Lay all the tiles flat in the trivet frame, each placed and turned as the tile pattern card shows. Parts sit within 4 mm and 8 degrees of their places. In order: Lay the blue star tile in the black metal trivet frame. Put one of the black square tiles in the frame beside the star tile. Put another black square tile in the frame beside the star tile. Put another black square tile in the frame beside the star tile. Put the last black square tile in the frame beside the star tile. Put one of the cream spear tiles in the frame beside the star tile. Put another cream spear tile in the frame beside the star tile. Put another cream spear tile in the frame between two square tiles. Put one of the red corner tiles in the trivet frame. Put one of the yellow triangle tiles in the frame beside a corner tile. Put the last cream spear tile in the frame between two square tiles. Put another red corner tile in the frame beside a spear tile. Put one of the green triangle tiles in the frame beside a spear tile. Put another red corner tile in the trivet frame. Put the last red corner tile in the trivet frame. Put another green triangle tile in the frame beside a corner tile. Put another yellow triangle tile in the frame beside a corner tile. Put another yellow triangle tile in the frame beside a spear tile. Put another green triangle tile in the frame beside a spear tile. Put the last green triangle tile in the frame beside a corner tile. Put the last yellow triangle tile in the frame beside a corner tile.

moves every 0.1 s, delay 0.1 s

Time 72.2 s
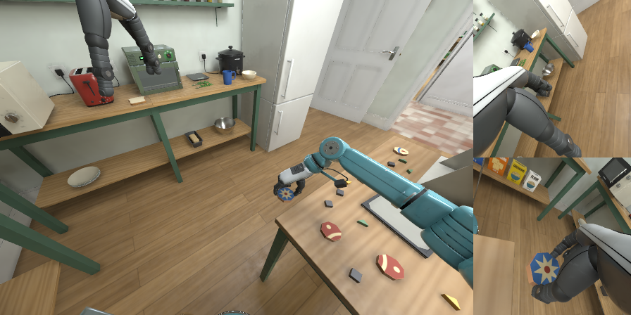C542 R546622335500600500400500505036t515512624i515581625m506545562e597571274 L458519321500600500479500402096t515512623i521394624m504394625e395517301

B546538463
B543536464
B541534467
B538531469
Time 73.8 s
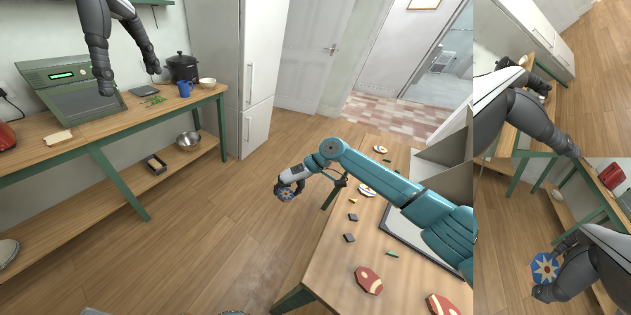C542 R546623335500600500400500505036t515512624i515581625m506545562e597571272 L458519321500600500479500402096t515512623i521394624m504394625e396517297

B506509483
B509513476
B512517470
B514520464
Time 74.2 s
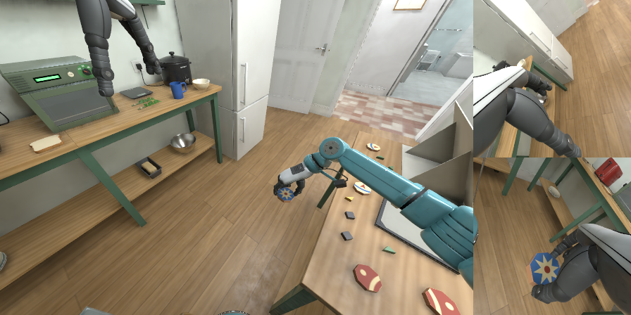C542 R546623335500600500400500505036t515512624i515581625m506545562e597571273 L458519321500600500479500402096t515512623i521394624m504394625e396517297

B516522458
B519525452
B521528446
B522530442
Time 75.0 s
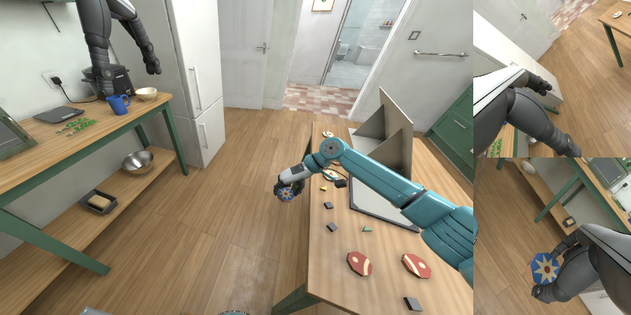C542 R546622335500600500400500505036t515512624i515581625m506545562e597571272 L458519321500600500479500402096t515512623i521394624m504394625e396517301

B531539424
B532540421
B532541420
B532542419
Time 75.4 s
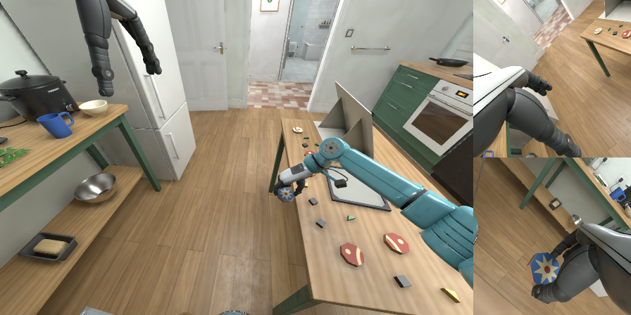C542 R546622335500600500400500505036t515512624i515581625m506545562e597571271 L458519321500600500479500402096t515512623i521394624m504394625e396517302

B533542418
B533542417
B533542418
B532541419
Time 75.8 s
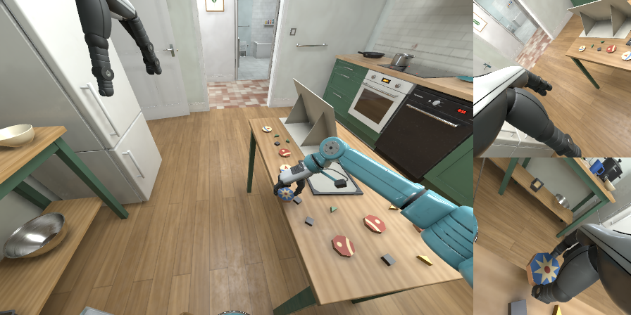C542 R546623335500600500400500505036t515512624i515581625m506545562e597571271 L458519321500600500479500402096t515512623i521394624m504394625e397517302

B532540420
B531540422
B529539425
B528537429
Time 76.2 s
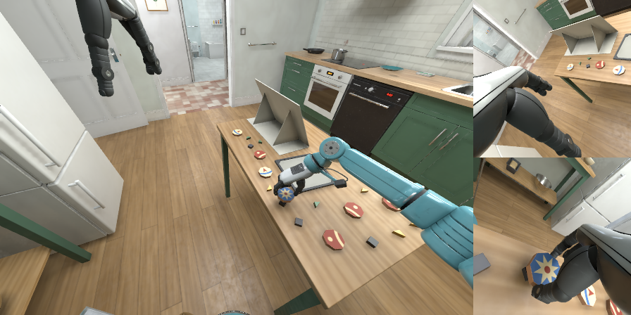C542 R546623335500600500400500505036t515512624i515581625m506545562e597571271 L458519321500600500479500402096t515512623i521394624m504394625e396517301

B527535432
B525533435
B523531440
B521529445
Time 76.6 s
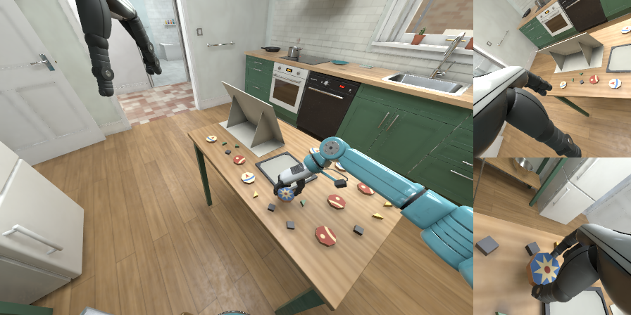C542 R546623335500600500400500505036t515512624i515581625m506545562e597571271 L458519321500600500479500402096t515512623i521394624m504394625e396517300

B520526450
B517524455
B515521461
B512517467
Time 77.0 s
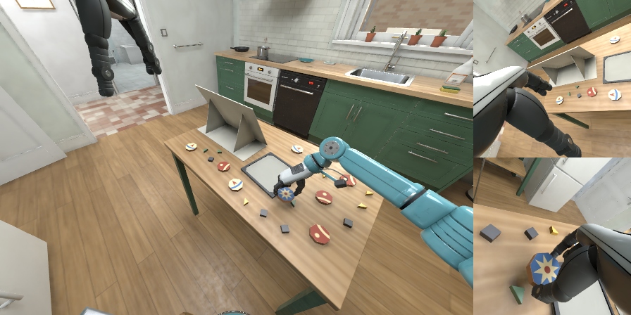C542 R546623335500600500400500505036t515512624i515581625m506545562e597571272 L458519321500600500479500402096t515512623i521394624m504394625e396517299

B510514473
B507511479
B505507486
B503504493
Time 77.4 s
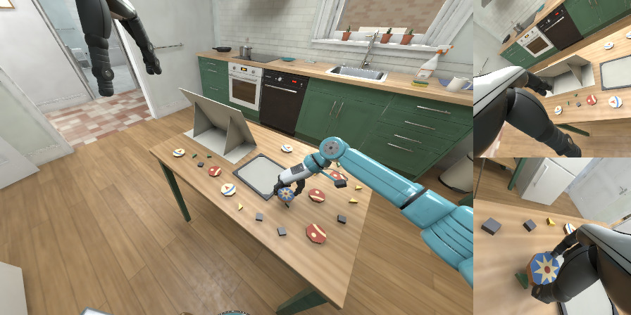C542 R546623335500600500400500505036t515512624i515581625m506545562e597571272 L458519321500600500479500402096t515512623i521394624m504394625e396517297

B504503498
B512508501
B524517501
B536525500
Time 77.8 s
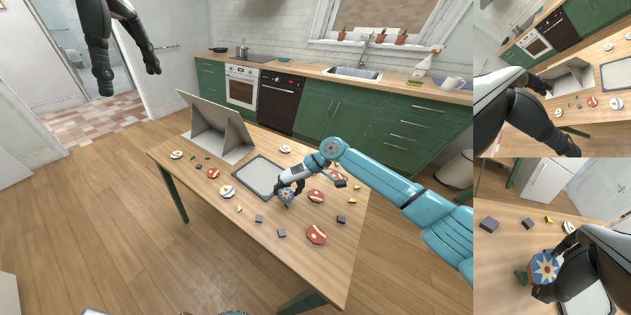C542 R545622336499600500400499505036t515512624i515581625m506545562e596571276 L458519321500600501479501402096t515512623i521394624m504394625e394517300

B543529500
B546531500
B543530500
B537525500
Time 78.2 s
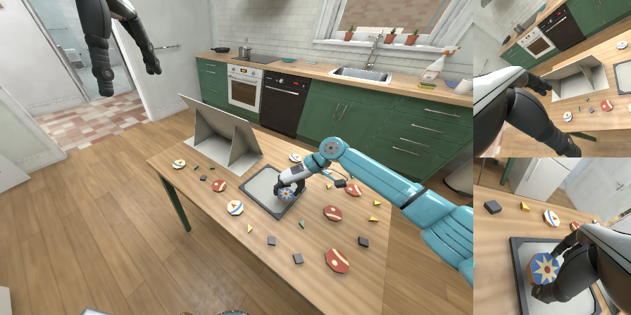C542 R546623335500600500400500505036t515512624i515581625m506545562e596571275 L458519321500600500479500402096t515512623i521394624m504394625e394517299

B527518500
B514509500
hold
hold
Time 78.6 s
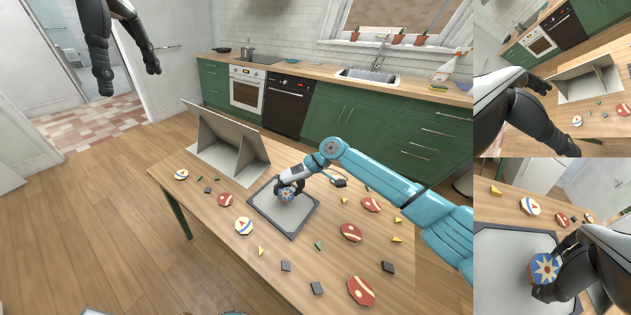C542 R546623335500600500400500505036t515512624i515581625m506545562e598571271 L458520321500600500479500402096t515512623i521394624m504394625e396516296

hold
hold
hold
hold
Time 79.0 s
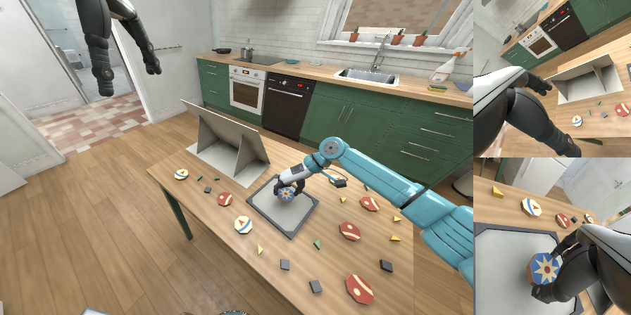C542 R546623335500600500400500505036t515512624i515581625m506545562e597571272 L458519321500600500479500402096t515512623i521394624m504394625e396517296

hold
R500501500
R499503499
R498505499
